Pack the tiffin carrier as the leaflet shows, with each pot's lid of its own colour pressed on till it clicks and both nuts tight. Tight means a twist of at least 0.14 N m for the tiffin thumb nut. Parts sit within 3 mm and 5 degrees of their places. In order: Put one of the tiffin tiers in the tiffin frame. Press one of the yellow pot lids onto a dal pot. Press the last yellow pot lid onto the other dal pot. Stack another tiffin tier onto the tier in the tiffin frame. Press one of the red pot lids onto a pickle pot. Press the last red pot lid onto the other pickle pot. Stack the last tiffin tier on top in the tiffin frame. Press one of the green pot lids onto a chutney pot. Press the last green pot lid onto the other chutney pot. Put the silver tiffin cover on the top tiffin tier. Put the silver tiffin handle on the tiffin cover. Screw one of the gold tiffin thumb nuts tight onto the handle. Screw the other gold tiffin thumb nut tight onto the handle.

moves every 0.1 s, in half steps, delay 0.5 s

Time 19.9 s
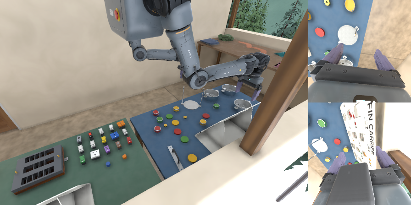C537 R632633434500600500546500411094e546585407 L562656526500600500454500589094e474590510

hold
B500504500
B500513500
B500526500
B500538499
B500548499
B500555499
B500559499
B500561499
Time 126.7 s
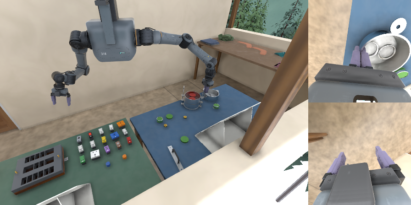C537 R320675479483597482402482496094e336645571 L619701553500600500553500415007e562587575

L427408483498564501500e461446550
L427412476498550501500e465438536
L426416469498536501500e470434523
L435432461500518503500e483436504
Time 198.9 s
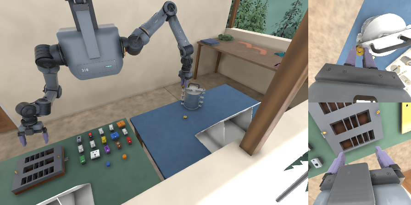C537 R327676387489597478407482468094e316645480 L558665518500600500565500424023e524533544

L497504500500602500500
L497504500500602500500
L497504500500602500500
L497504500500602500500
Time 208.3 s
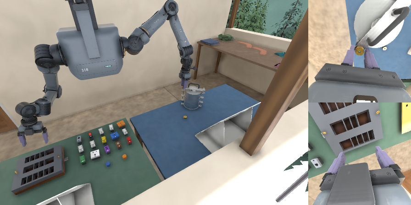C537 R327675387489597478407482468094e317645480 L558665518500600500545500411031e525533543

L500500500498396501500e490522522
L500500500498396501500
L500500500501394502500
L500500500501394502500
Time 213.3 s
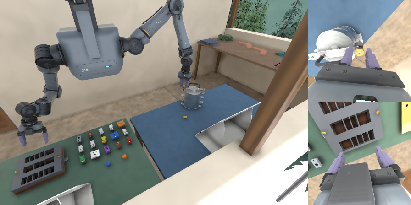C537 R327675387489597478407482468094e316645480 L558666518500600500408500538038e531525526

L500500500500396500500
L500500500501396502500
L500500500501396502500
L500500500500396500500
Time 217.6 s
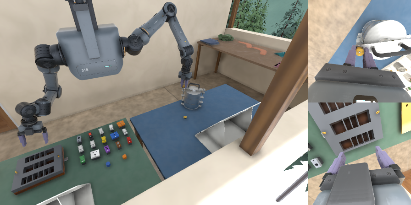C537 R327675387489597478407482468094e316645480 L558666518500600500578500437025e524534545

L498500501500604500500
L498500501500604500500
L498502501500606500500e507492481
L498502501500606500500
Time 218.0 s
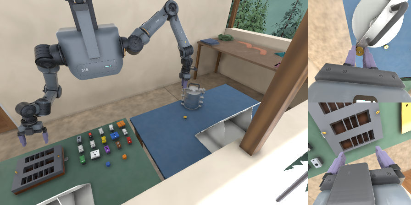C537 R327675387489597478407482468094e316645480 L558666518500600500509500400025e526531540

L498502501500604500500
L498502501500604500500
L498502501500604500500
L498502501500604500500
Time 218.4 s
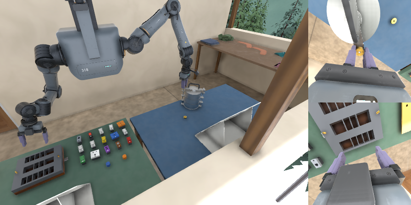C537 R327675387489597478407482468094e316645480 L558666518500600500434500425025e529528534

L498502501500604500515
L500502500500604500506e507496478
L500502500500590500500
L500502500500516500500
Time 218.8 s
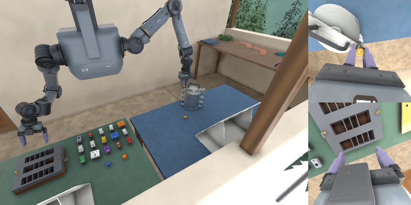C537 R327675387489597478407482468094e316645480 L558666518500600500400500496025e530526528

L500500500500436500500
L501498502500400500500
L500500500500394500500
L500500500500396500500
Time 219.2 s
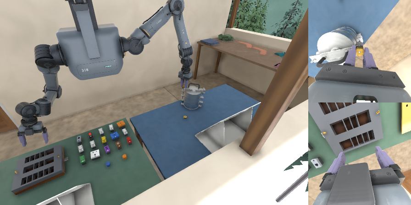C537 R327675387489597478407482468094e316645480 L558666518500600500428500569025e532525522

L500500500500396500500
L502500499500396500500e489510533
L502500499500396500500
L500500500500396500500
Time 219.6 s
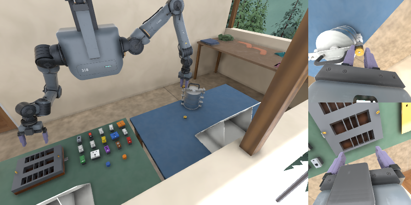C537 R327675387489597478407482468094e316645480 L558666518500600500412500547031e532525524

L500500500500396500500
L500500500500396500500
L498500501501396502500
L498498501500396500500e489514528
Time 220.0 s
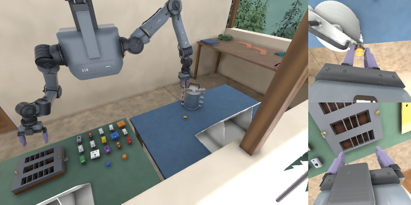C537 R327675387489597478407482468094e316645480 L558666518500600500405500469031e530527531

L500498500500394500500
L500500500500394500500
L502502499500396500500
L500500500500396500500
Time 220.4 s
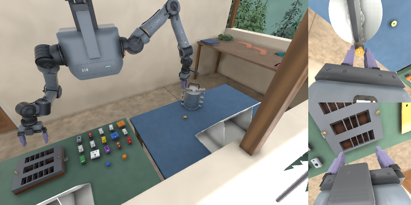C537 R327675387489597478407482468094e316645480 L558666518500600500466500406031e527530537

L500500500500396500500e490518525
L500500500498396501500
L500500500498396501500
L500498500501396502500
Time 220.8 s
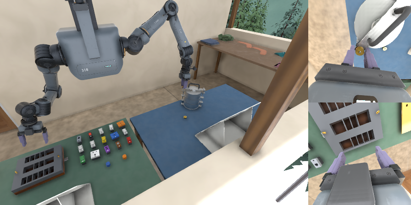C537 R327675387489597478407482468094e317645480 L558666518500600500545500411031e525533543

L500500500501396502500
L500500500500396500500e490522522
L500500500500396500500
L500500500500394500500
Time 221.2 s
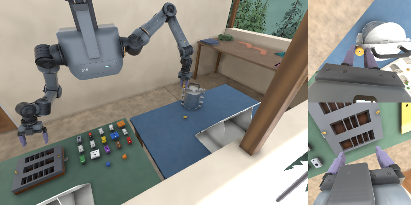C537 R327675387489597478407482468094e316645480 L558666518500600499592500461031e523536547

L500500500500394500469
L500500500500396500500
L500500500500404500500e492522518
L500500500498440501500
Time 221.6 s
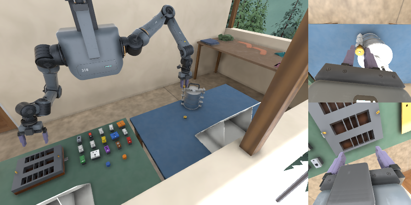C537 R327675387489597478407482468094e316645480 L558666518500600500592500539031e522540551

hold
L500500500500498500500
hold
hold
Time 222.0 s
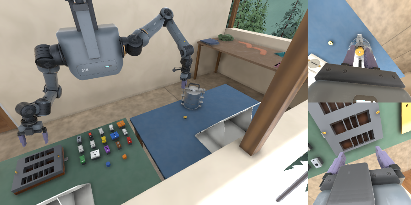C537 R327675387489597478407482468094e316645480 L558666518500600500534500594031e520544555

hold
L500500500500544500509
L500500500500588500500
L500500500500602500490
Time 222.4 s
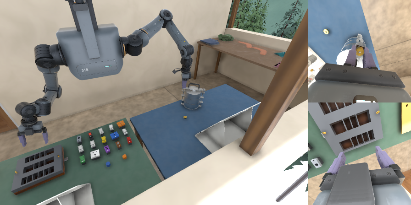C537 R327675387489597478407482468094e316645480 L558666518500600500509500600024e519546556

L500500500500602500500
L500500500500602500500e507484486
L500500500500604500509
L500500500500604500500
L500500500499602498490
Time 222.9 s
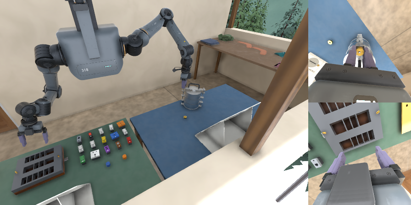C537 R327675387489597478407482468094e316645480 L558666518500600500550500587023e520544555

L500500500499602498514
L500500500502604499490e507486483
L500500500502602499497
L500500500500602500490
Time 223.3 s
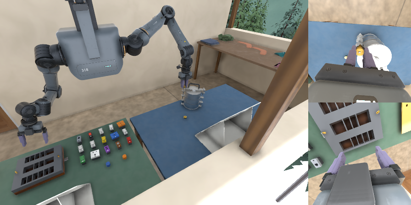C537 R327675387489597478407482468094e316645480 L558666518499600500599501515023e523538550

L498500501500604500489
L500500500500604500500
L500500500500602500500
L500500500499602498497e506488482
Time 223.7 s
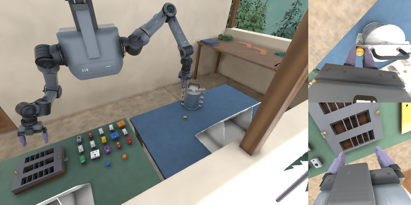C537 R327675387489597478407482468094e316645480 L558666518500600500586500449027e524536546

L500500500500602500500
L500500500500602500500
L500500500500602500500
L500500500499602498500
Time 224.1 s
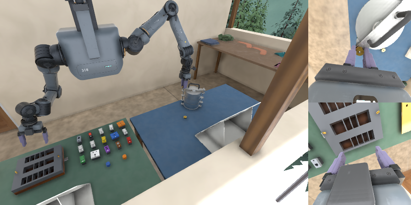C537 R327675387489597478407482468094e316645480 L558666518500600500514500401025e526531540

L500500500499604498500e507492481
L500500500502604499504
L500500500500602500500
L500500500500598500500
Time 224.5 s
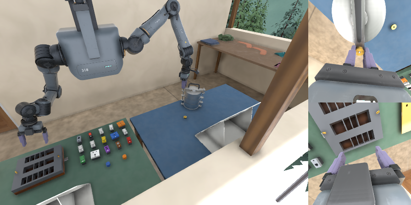C537 R327675387489597478407482468094e316645480 L558666518499600500447499415025e528529536

L500500500500582500504
L500500500500564500500
L500500500500558500500
L500500500500556500500
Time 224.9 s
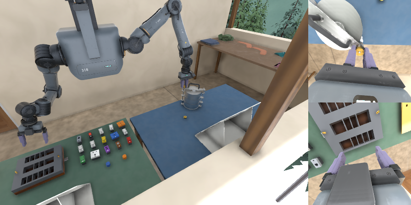C537 R327675387489597478407482468094e317645480 L558666518500600500401500488024e530526529

L500500500500556500500e502498490
L500500500500552500500
L500500500500532500500
L502500499500512500500
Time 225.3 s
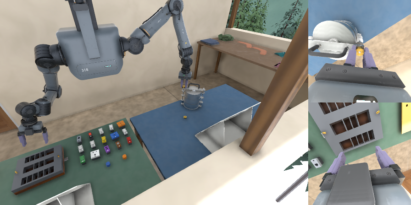C537 R327675388489597478407482468094e317645480 L558666518500600500409500540024e532525525

hold
L502500499499502498504
hold
L502500499500500500500
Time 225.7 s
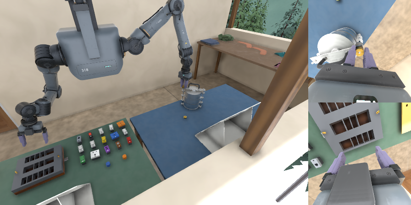C537 R327675387489597478407482468094e316645480 L558666518500600500427500569025e532525523

hold
hold
L502500499500528500500
L502500499500554500500
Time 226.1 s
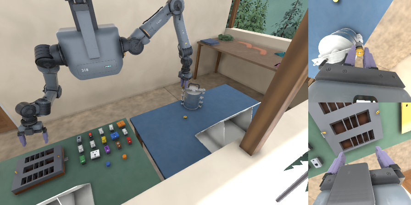C537 R327675388489597478407482468094e316645480 L558666518500600500429500570025e532525523

L502500499499540498500
hold
L502500499500502500504
hold
hold
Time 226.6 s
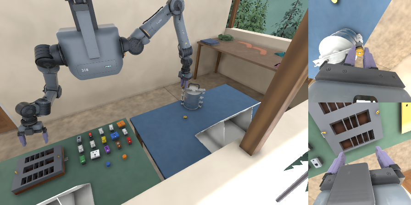C537 R327675388489597478407482468094e316645480 L558666518499600500435500576025e532525522

hold
hold
hold
hold
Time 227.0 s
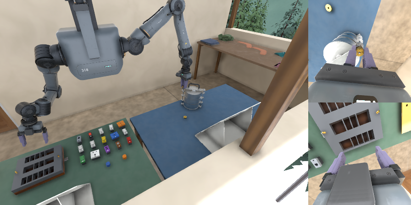C537 R327675388489597478407482468094e316645480 L558666518499600500449500586024e533524520

L503500500500500500515
L503500500500500500508
hold
hold
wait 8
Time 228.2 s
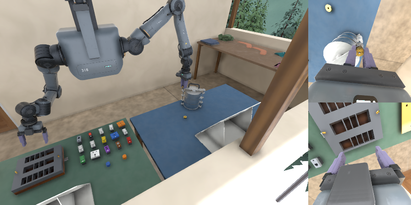C537 R327675388489597478407482468094e316645480 L558666518499600500450500586030e533524520

L500500500500458500500
L500500500500416500500
L500500500500404500500
L500500500500412500500
L500500500500446500500
hold
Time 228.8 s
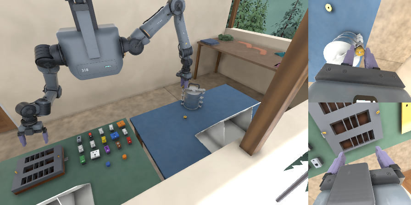C537 R327675387489597478407482468094e316645480 L558666518499600500445500584031e533525521

Le498502507
L500500500500500500488
L500500500
hold
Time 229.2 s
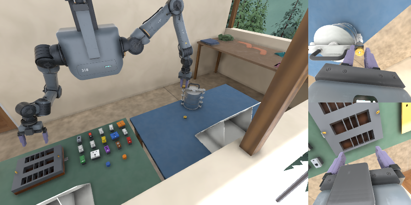C537 R327675387489597478407482468094e316645480 L558666518500600500405500532031e531525525

hold
hold
hold
L500500500500504500500
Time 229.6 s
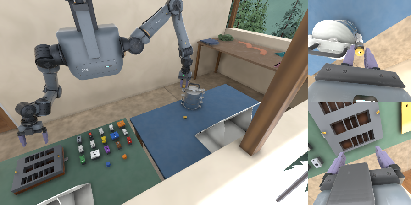C537 R327675387489597478407482468094e316645480 L558666518500600500404500529031e531526526

L500500500500526500495
L500500500500548500500
L500500500500558500500
L500500500500556500500
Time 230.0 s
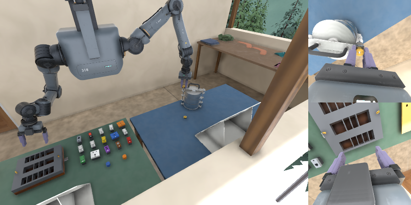C537 R327675387489597478407482468094e316645480 L558666518500600500404500529024e531526526

L500500500500536500500
hold
hold
L502500499499530498500
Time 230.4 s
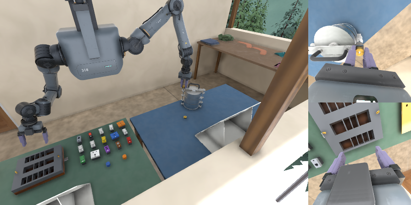C537 R327675387489597478407482468094e316645480 L558666518499600500417500555025e532525524

L502500499499554498500
L502500499500538500500
hold
hold
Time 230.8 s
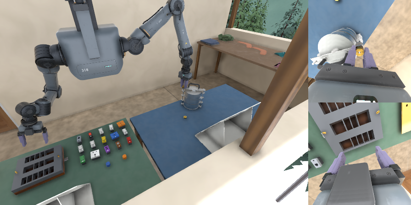C537 R327675387489597478407482468094e316645480 L558666518499600500426500568025e532525522

L502500499500500500515
L502500499500500500508
hold
hold
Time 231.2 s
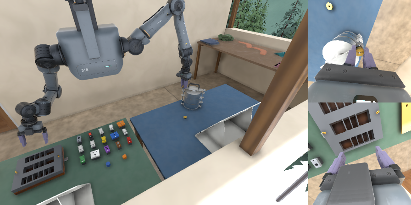C537 R327675388489597478407482468094e316645480 L558666518499600500447500585024e533524520

hold
hold
hold
hold
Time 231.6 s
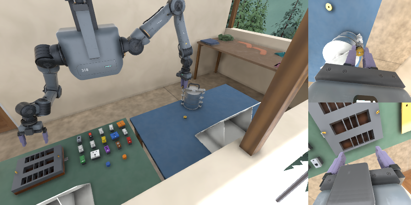C537 R327675388489597478407482468094e316645480 L558666518499600500447500585024e533524520

hold
L500482500
L499464498
L497462487502496499500
L489472469500492500500
L485492439500488500500
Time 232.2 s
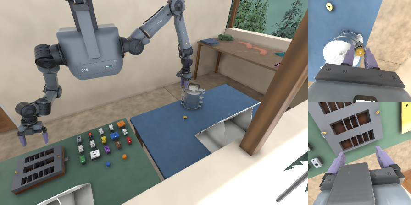C537 R327675387489597478407482468094e316645480 L558666518499600500447500585032e533524520

L482512418500482500513e513514497
L486536414500478500500
L496556419500476500500
L501568425500474500500
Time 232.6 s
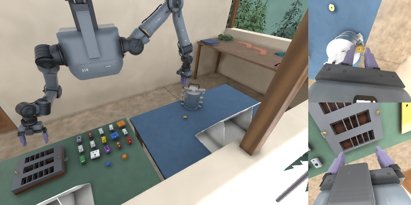C537 R327675388489597478407482468094e316645480 L558660517500600500446500584032e529519519

L505574429499474498500
L506578434499474498500
L509578437500474500500
L509576440502478499500
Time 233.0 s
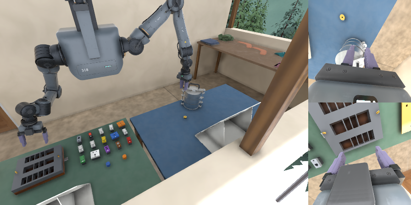C537 R327675387489597478407482468094e316645480 L554664498500600500433500575032e535526517

L510570444500482497500
L507554459499488498500
L505534475500494500500
L502514487
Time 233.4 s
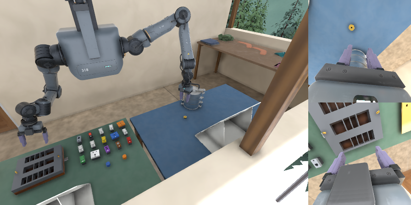C537 R327675387489597478407482468094e316645480 L555679485500600500421500562045e544542517

hold
hold
L500500500
L500502500
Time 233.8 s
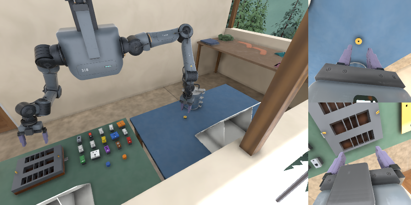C537 R327675387489597478407482468094e316645480 L557694473500600500413500550045e549564517

L500514500
L501528502
L501544502500498500500
L500552500
L497542500
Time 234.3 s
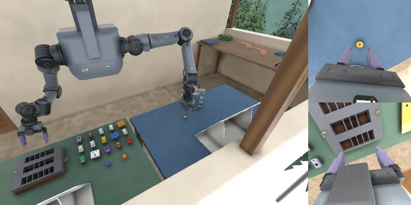C537 R327675387489597478407482468094e316645480 L557696471500600500413500549045e550568517

L498526501
L501512502
hold
hold
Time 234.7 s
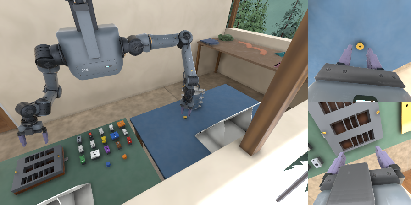C537 R327675387489597478407482468094e316645480 L557704471500600500413500548045e550577518

L500500500500500500460
L500500500500500500460
L500500500500500500460
hold
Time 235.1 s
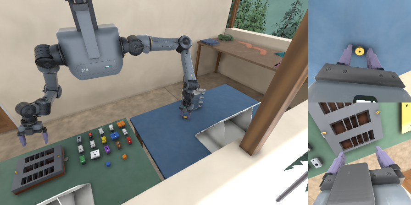C537 R327675387489597478407482468094e316645480 L557709472500600500412500548045e549581518

hold
L500500500500500500466
hold
hold
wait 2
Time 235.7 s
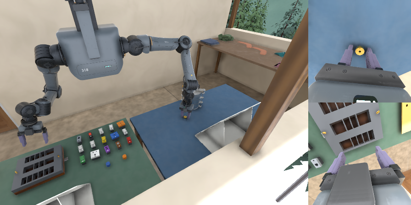C537 R327675387489597478407482468094e316645480 L557709472500600500412500548033e549581518

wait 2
L499480498
L500454500
L514430507
L526418512
L541416520
L556420528498498501500
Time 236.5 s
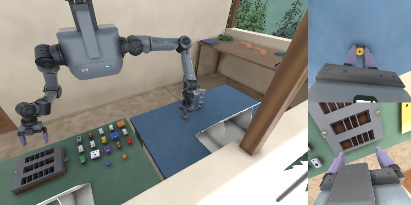C537 R327675387489597478407482468094e316645480 L557709472500600500412500548023e549581518

L566424533498490501500
L570428535500480500500
L570432538500476500500e482454510
L571434539500472500500
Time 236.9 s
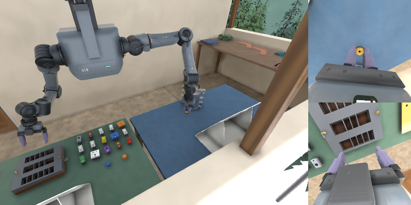C537 R327675387489597478407482468094e316645480 L561692473501600500412501548023e549560517

L572438544500470500500
L570440548500470500500
L561448553501472502500
L551458559500476500500
